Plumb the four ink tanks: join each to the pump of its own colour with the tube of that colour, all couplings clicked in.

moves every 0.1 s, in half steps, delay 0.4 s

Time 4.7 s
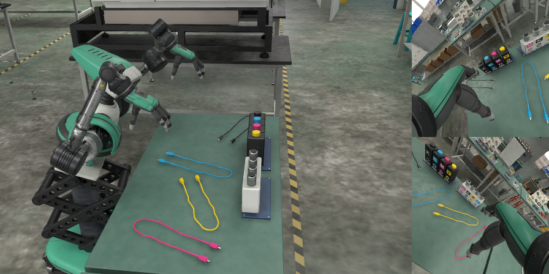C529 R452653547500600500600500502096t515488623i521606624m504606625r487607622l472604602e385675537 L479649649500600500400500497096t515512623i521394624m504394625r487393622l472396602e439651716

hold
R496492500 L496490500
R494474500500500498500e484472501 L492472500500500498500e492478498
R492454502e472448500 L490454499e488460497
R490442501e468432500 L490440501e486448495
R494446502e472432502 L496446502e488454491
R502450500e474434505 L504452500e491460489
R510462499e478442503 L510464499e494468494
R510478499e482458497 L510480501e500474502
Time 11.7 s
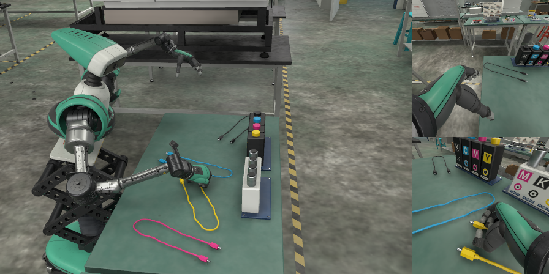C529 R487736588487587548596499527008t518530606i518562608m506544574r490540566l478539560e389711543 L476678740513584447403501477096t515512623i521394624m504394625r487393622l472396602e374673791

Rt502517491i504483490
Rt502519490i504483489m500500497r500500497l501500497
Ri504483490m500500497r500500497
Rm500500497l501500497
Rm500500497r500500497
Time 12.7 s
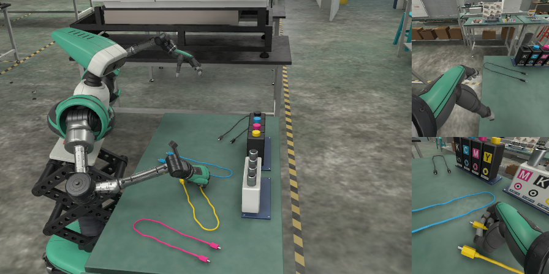C529 R487736588487587548596500527002t519534606i519557607m506544568r490540561l479539555e389711543 L476678740513584447403501477096t515512623i521394624m504394625r487393622l472396602e374673791

R503468490500514502500t501512494i502488494m500501497l500501498
R502478492500512502500t501508496i502492496r500501498
Rm500501499l500501499 L500500500
Rr499501499
Rr499501500
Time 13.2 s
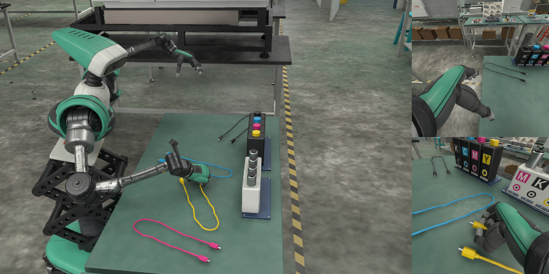C529 R487733587487587548597500525002t518534606i519557607m506544564r490541557l479540552e389709542 L476679740513584447403501477096t515512623i521394624m504394625r487393622l472396602e374673791

hold
R500496498
R504488494500508502500t502507496i500493497
R507478490498518504500t502506496
R507476488498528506500i500494497
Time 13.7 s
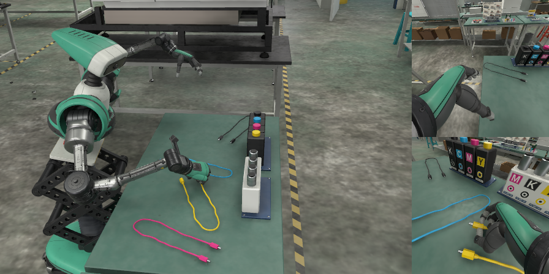C529 R488731586489586549598501520003t517534607i520557607m506545562r490543556l478541551e388708541 L476679740513584447403501477096t515512623i521394624m504394625r487393622l472396602e374673791

R505478486500534508500t501506497
R505482484500538508500t501505497
R505482482500538508500i501494498
R505486480499538510500
R507486478501538510500
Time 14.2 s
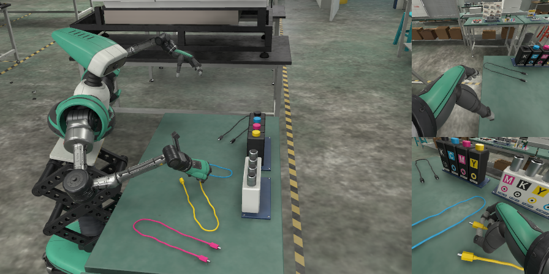C529 R489727585493587549600504508003t519533607i519557608m506545562r490543556l478541551e388705540 L476679740513584447403501477096t515512623i521394624m504394625r487393622l472396602e374673791

R507488480502538508500
R509490478502538508500
R509492478502538508500e504472492
R509492478504538508500e508474494
R509494478504538508500
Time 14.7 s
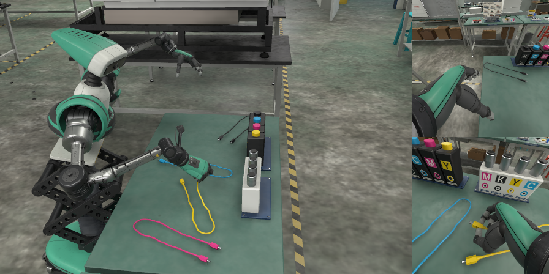C529 R491723580503586550596512474003t519533607i519558608m506545562r490543556l478541551e386700538 L476679740513584447403501477096t515512623i521394624m504394625r487393622l472396602e374673791

R509496476504538508500
R509498476504538508500
R511498479506538506500
R513498479506538506500
R513500477506538506500
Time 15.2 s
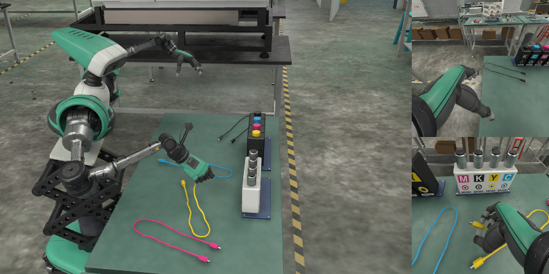C529 R494721574514586550580520444003t519533607i519558608m506545562r490543556l478541551e388695537 L476678740513584447403501477096t515512623i521394624m504394625r487393622l472396602e374673791

R513502479506536506500
R513502479508536506500
R513504481508538504500
R515504481508538504500
R515504483508538504500
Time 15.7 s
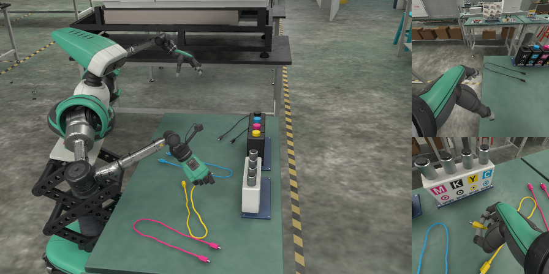C529 R497721568526584547555528421003t519533606i519558608m506545562r490543556l478541551e393696538 L476679740513584447403501477096t515512623i521394624m504394625r487393622l472396602e374673791

R515506483508538502500
R515508485508538502500t500504498
R517508485508538502500
R517508485508538500500
R519510487508536500500
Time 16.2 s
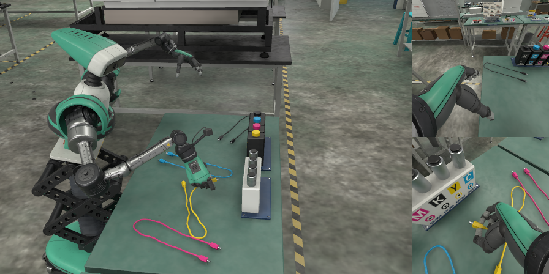C529 R502721563537582543524536410003t519533606i519558608m506545562r490543556l478541551e400701542 L476678740513584447403501477096t515512623i521394624m504394625r487393622l472396602e374673791

R525508489504524500500
R531506492502512500500
R526504493
R518502495500502500500
R508500496
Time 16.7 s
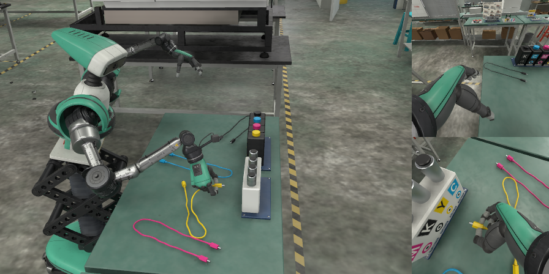C529 R506724558549580534492543410004t519533607i519558608m506545562r490543556l478541551e407706547 L476679740513584447403501477096t515512623i521394624m504394625r487393622l472396602e374673791

R502500498
hold
hold
hold
R518500497
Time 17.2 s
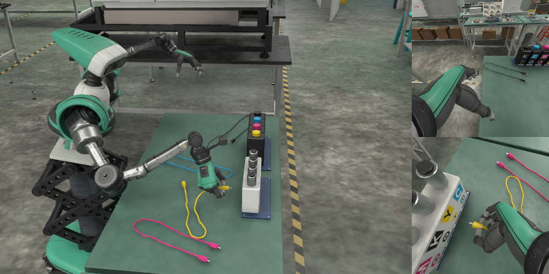C529 R512725557551580532487544411004t519533607i519558608m506545562r490543556l478541551e413706550 L476679740513584447403501477096t515512623i521394624m504394625r487393622l472396602e374673791

R534504492
R538504492
R532502492t501506497i501493496
R524498495t501505498i501494497
R516498499
R508500498
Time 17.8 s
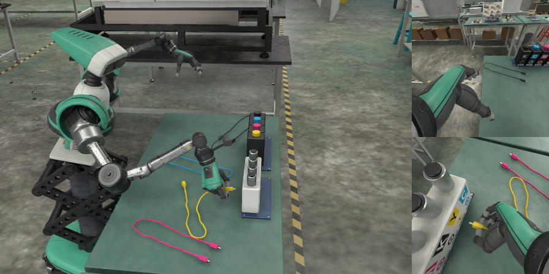C529 R517726556551580532487544411004t519533607i519558608m506545562r490543556l478541551e416706552 L476679740513584447403501477096t515512623i521394624m504394625r487393622l472396602e374673791

R506500496
R506498498
R508498498
R508498498
R506498498
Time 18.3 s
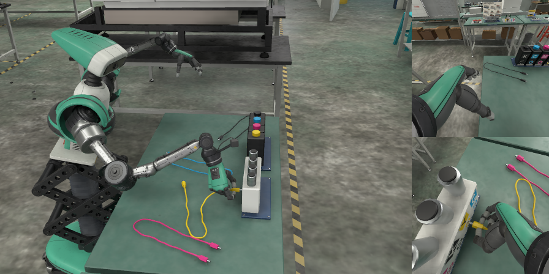C529 R522726555551580532487544411004t519533607i519557608m506545562r490543556l478541551e420706555 L476679740513584447403501477096t515512623i521394624m504394625r487393622l472396602e374673791

Ri500494497
Rt501507497i500493496
Rt502508496i501492496
R502500500t502509495i502491495
R502500500500502500500t502512494i502489494m500500501
